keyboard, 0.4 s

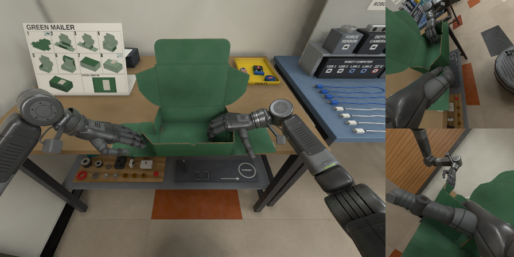R 94 480 400, -51 86 1, -86 -50 -3, 63, tips 122 2 32, 21 80 125, 4 81 125, -13 81 122, -28 83 109. L -253 441 302, -14 99 -7, -89 -16 -43, 42, tips 55 -91 68, 27 -143 97, 5 -153 103, -19 -145 97, -39 -123 85. Base. Head 0 37. Camera 1263, 0 72 69, 100 0 0

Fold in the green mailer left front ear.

R> f1 w1 x1 L> d25 r12 w51 k2 e16 j7 middle -2 -3 -3 ring 2 0 1
